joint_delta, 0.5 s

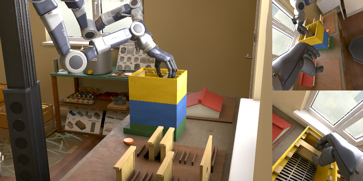R joints -23 26 -11 80 -23 -74 48, 557 -15 266, 9 4 -100, 97 -24 8, 29, tips 15 24 125, 21 69 126, 4 69 126, -12 69 122, -28 71 109. L joints 77 47 -63 93 82 -101 -70, 401 315 349, 0 -1 -100, -23 97 -1, 33, tips 15 -23 125, 21 -71 125, 4 -71 125, -12 -71 121, -27 -73 109. Torso joints 844. Base. Camera 557 -1384 605, -9 95 -28, 100 9 -2

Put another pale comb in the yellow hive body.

R537511519585534430413499t500499500i500500500m500501500r500500500l500499500 L500500500501500500501499t500500500i500500499m500500500r500500500l500500500 B500500500
